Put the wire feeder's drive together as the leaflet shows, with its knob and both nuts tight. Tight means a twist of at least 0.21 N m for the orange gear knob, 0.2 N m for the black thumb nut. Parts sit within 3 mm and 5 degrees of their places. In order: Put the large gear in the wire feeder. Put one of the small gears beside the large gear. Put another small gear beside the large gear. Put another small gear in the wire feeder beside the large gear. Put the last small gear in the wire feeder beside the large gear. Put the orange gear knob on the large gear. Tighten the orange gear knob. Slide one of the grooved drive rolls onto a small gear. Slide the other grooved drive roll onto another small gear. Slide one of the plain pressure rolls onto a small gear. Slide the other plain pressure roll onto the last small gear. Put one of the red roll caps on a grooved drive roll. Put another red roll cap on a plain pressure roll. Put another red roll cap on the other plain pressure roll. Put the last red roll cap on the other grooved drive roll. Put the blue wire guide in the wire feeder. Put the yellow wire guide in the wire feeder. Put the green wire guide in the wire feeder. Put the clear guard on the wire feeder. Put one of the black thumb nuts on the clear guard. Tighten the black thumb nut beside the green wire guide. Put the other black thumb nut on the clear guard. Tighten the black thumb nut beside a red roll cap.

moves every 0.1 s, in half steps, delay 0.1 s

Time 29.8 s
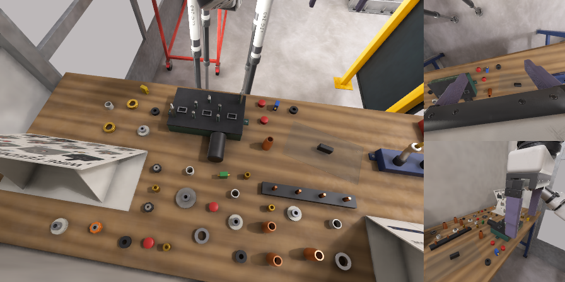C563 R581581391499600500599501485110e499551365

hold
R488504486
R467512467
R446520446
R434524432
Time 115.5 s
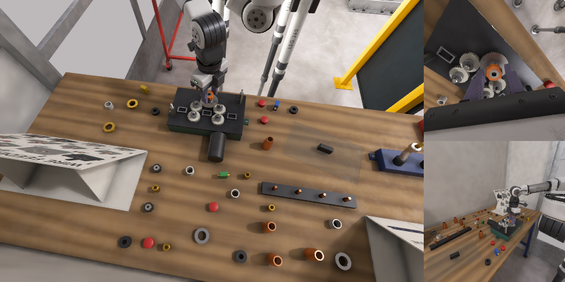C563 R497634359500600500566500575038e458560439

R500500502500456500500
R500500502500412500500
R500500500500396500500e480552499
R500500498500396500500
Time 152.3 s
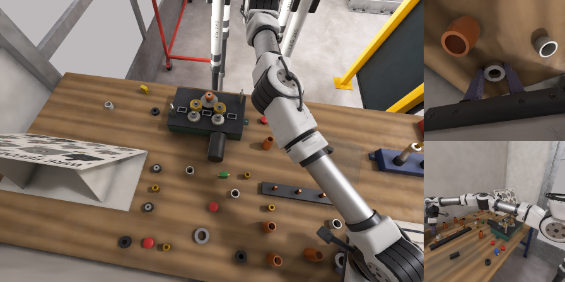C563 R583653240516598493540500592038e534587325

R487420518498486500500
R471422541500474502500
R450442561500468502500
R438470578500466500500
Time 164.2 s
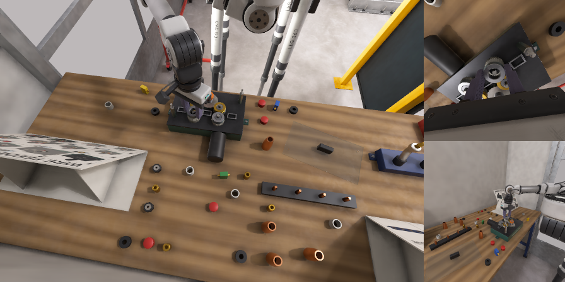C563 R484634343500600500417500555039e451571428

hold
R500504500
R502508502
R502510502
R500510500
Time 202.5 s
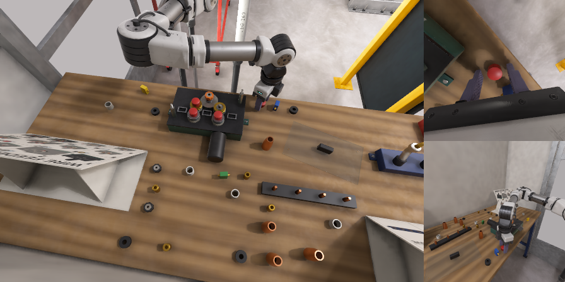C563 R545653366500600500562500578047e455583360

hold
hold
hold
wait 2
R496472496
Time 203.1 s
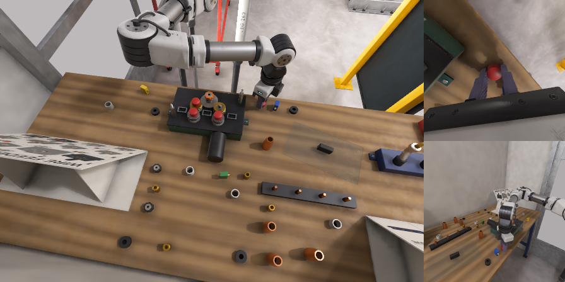C563 R545653366500600500562500578026e455583360

R492446490500502500500
R477436471500510500500
R461440451500518502500
R448446439500522500500
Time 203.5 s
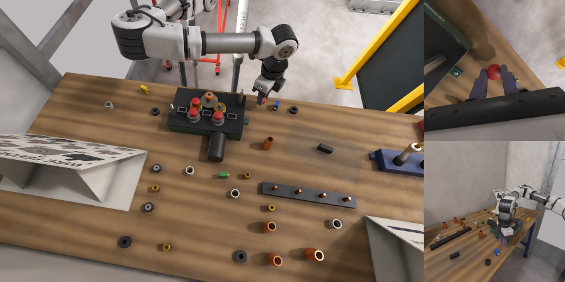C563 R541642361500600500566500575026e449577363

R440450440500524500500
R431452450500524500500
R421452464500524500500
R414456484500524502500
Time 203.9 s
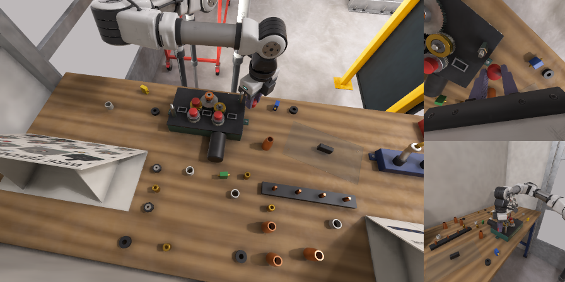C563 R527631350500600500578500562026e437573372

R412462501500524502500
R416480508500522500500
R426502510500520500500
R454526505500512502500
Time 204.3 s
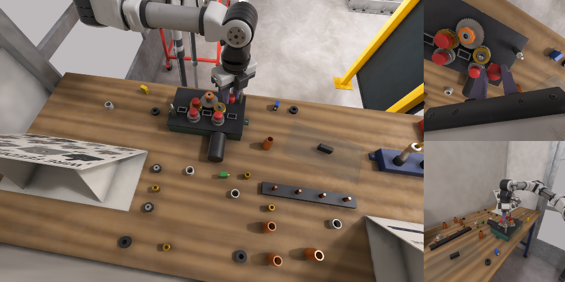C563 R509625350500600500588500548026e423572385

R484538500
R498528500
hold
hold
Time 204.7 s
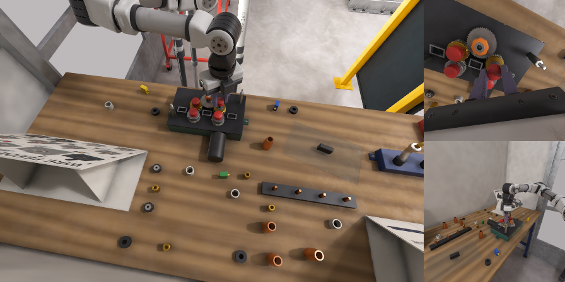C563 R505630350499600500589501545026e422575386

hold
hold
R502504500
R502508500
R502512500
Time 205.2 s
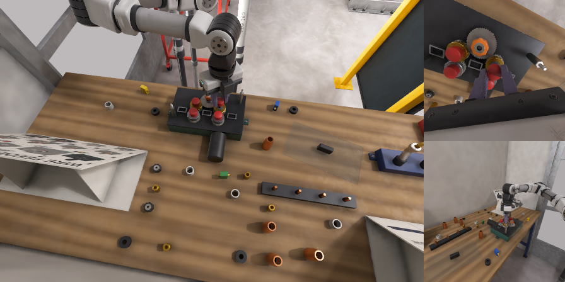C563 R505631350499600500589501545026e422575386

R500512500
R500510500
R500510500
R500512500
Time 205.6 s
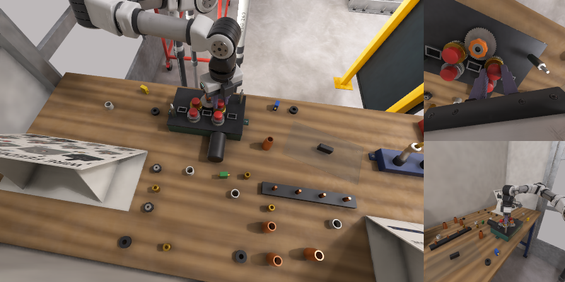C563 R505633350499600500589501545026e422576385

R500510500
R500510500
R500514500
hold
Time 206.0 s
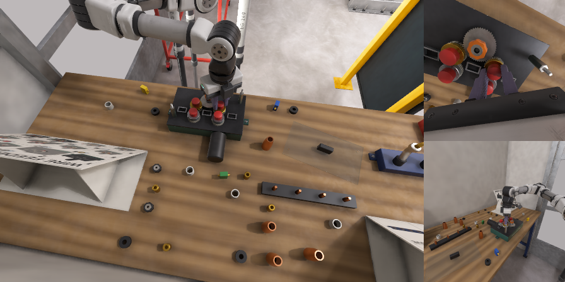C563 R505635350499600500589501545026e422577385

hold
R500508500
R500504500
R500500500
R500496500
hold
R500494500
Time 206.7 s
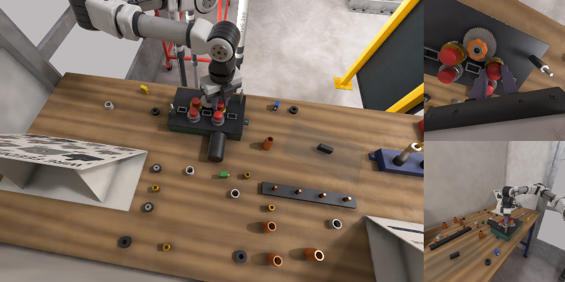C563 R505635350500600500589500545026e421577385

hold
hold
R500500500
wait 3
R500500500500500500510
R500500500500500500508
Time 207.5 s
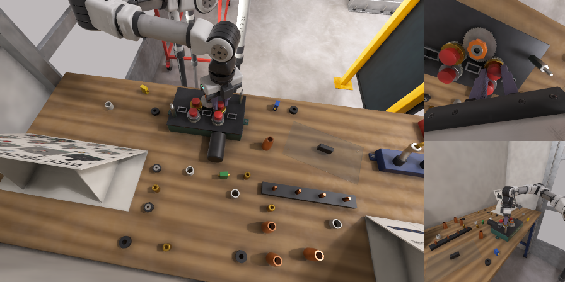C563 R505635350500600500589500545026e422577385

hold
hold
hold
hold
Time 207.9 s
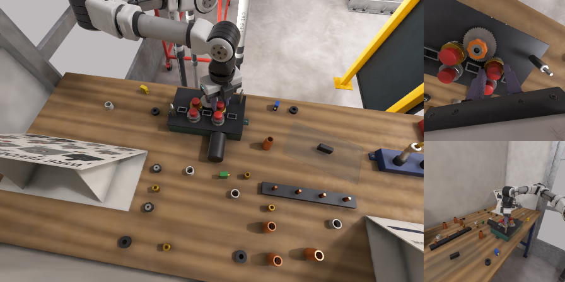C563 R505635350500600500589500545034e421577385

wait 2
R508472500
R522448497500504500500
R558462490500522500500
R592490485500540500500
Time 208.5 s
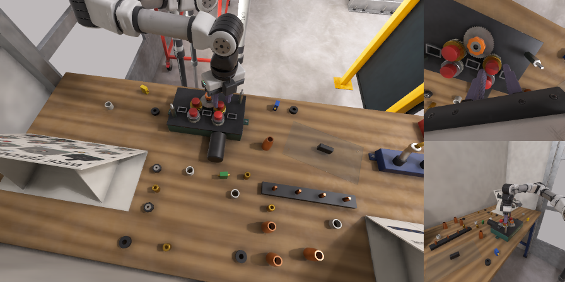C563 R507629350500600500590500544034e423574384

R610510485500550500500
R616522495500554498500
R614528513500558498500
R609528531500558498500
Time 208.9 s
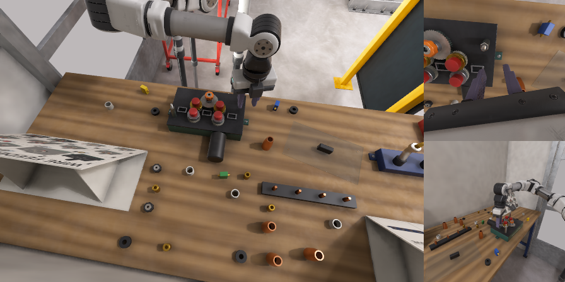C563 R532631347499600500600501505034e447568367

R597526545500554500500
R584526554500548500500
R565522550500534498500
R549516541500520498500
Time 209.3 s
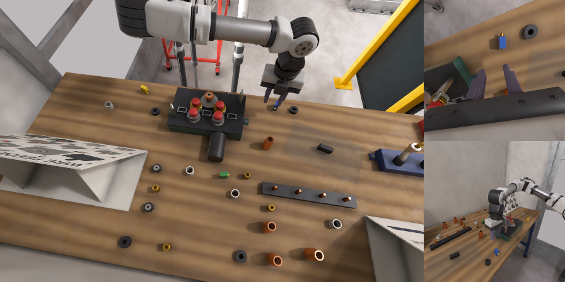C563 R552636357499600500594501467034e464565361

R527508521500510498500
R508502508
hold
hold
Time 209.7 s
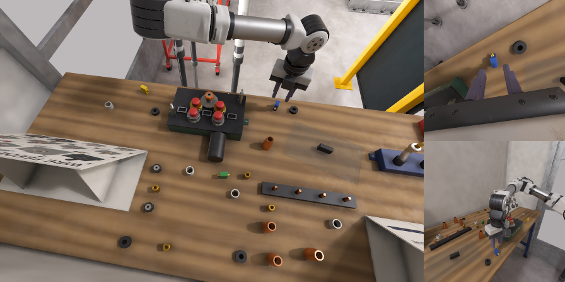C563 R557638361500600500592500461034e467565360

R500520500
R500540502500502500500
R500546502
R500542502
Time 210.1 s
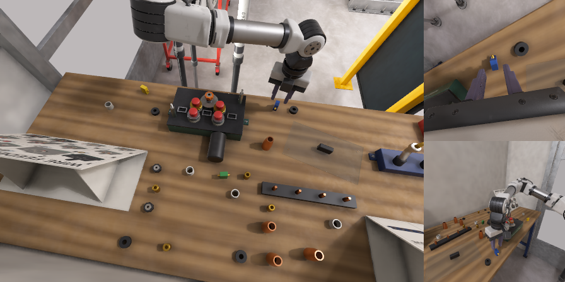C563 R557643361500600500592500460034e468568359

R500534502
R500524500
R500514500
hold
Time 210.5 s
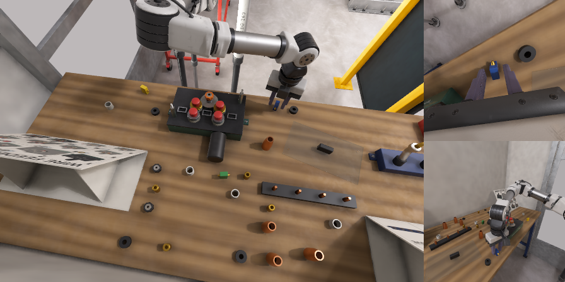C563 R557650362500600500592500460034e469571358

hold
R500498498500500500473
hold
R500500500
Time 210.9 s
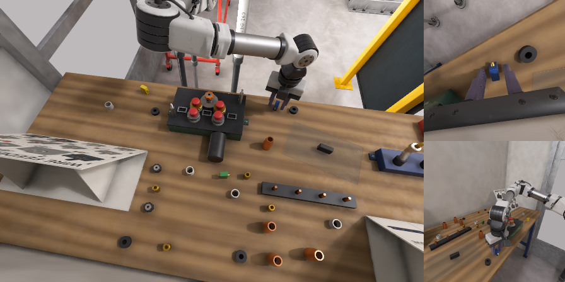C563 R557650362500600500592500460034e469571358

hold
hold
hold
hold
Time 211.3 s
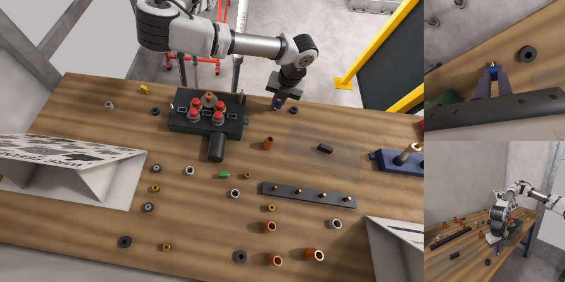C563 R557650362500600500592500460013e469571358

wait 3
R496472498
R488446494500502500500
R470444487500512500500e462480517
R453456479500526500500e446504516
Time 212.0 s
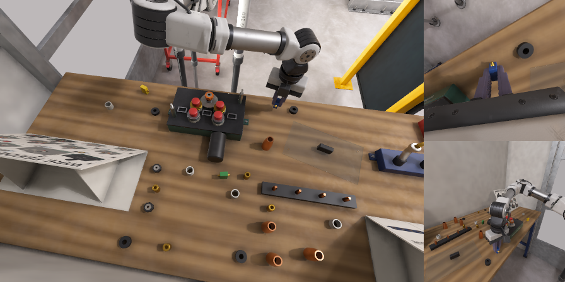C563 R555643361500600500591500459013e464567360

R447468478502542500500e444504518
R449478477502552500500e453490521
R453482479500556502500e459482523
R453484479500556502500e461486523
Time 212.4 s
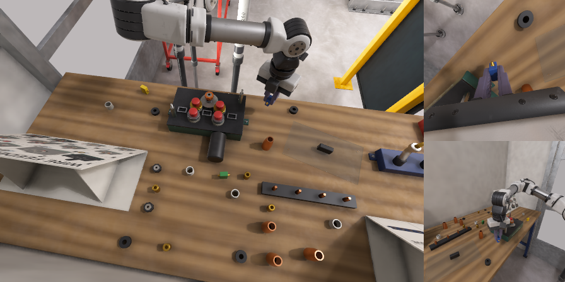C563 R544636356500600500573500431013e453566365

R451486479500556500500e454514517
R451486479500556500500e454516517
R451486479500556500500e461498523
R453484477500556502500
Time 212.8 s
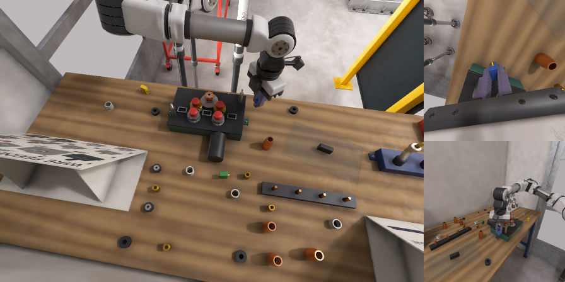C563 R535633352500600500543500410013e446568368

R453486479500556502500
R451488479500554500500e461516521
R445490476500546500500e457528521
R443498474500536500500
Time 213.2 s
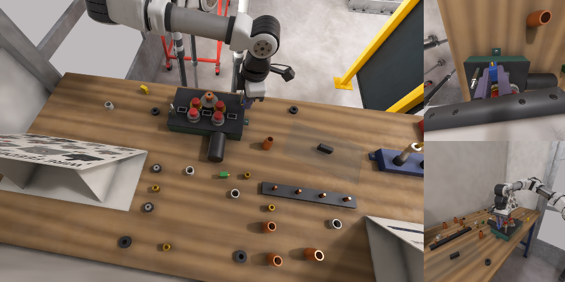C563 R525630348500600500502500400013e438567374

R457514481500520500500
R476528491
R490522494
hold
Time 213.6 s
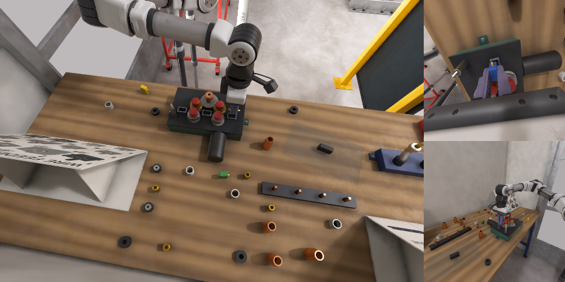C563 R515633344500600500485500401013e431570378

hold
hold
R500502500
R498506500
R498510500
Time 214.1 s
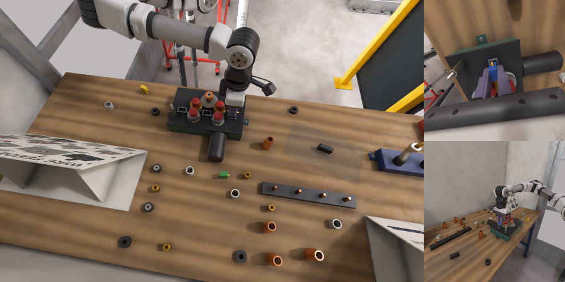C563 R515634343500600500485500401013e431570378

R498510500
R500510500
R500510500
R500510500
